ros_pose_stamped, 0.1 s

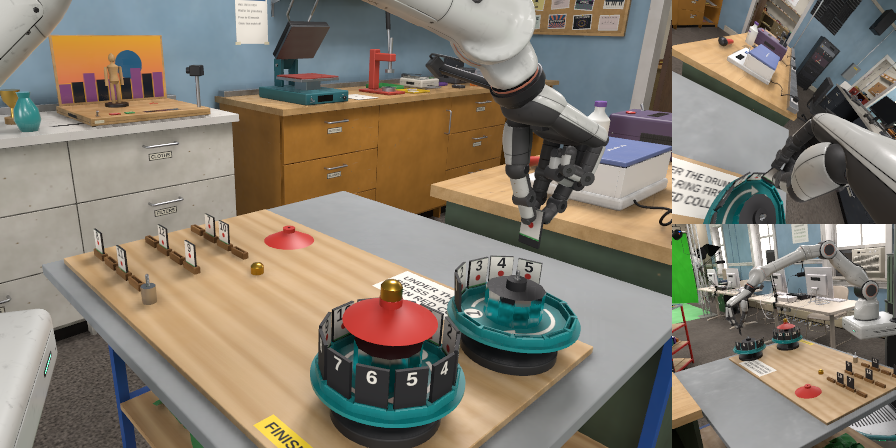R 849 115 219, 5 2 -100, 98 19 6, 0, tips 21 56 177, 34 76 179, 8 77 178, -14 60 80, -31 59 72. Base. Camera 335 -515 465, 29 89 -34, 95 -31 2
pose: {position: {x: 0.8488, y: 0.1152, z: 0.2192}, orientation: {x: 0.636, y: 0.771, z: 0.023, w: 0.015}}
gripper: {position: 0.0000}
thumb: {thumb_x: 0.0213, thumb_y: 0.0555, thumb_z: 0.1765}
index: {index_x: 0.0337, index_y: 0.0756, index_z: 0.1785}
middle: {middle_x: 0.0084, middle_y: 0.0770, middle_z: 0.1778}
ring: {ring_x: -0.0142, ring_y: 0.0601, ring_z: 0.0796}
little: {little_x: -0.0310, little_y: 0.0594, little_z: 0.0723}
base: {forward: 0.0000, left: 0.0000, turn_left: 0.000}

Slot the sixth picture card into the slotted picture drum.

pose: {position: {x: 0.8799, y: 0.0974, z: 0.1981}, orientation: {x: 0.644, y: 0.765, z: 0.026, w: 0.021}}
thumb: {thumb_x: 0.0225, thumb_y: 0.0657, thumb_z: 0.1733}
index: {index_x: 0.0329, index_y: 0.0693, index_z: 0.1766}
middle: {middle_x: 0.0081, middle_y: 0.0729, middle_z: 0.1759}
ring: {ring_x: -0.0144, ring_y: 0.0604, ring_z: 0.0793}
little: {little_x: -0.0304, little_y: 0.0593, little_z: 0.0722}
base: {forward: -0.0002, left: 0.0001, turn_left: 0.000}
